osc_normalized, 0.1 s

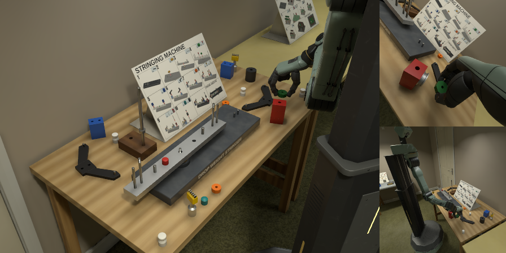R 552 -178 85, 2 2 -100, 58 82 2, 33, tips 19 30 148, 31 82 150, 8 82 149, -13 52 67. Base. Camera -610 602 895, 77 -25 -59, -30 -95 1

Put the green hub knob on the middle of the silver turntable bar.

[0.011, 0.091, 0.074, 0.030, -0.012, -0.015, 0.68, 0.000, 0.000, 0.000, 0.000, 0.000, 0.000, 0.000, 0.000, 0.000, 0.000, 0.000, 0.000, 0.000, 0.000, 0.000]
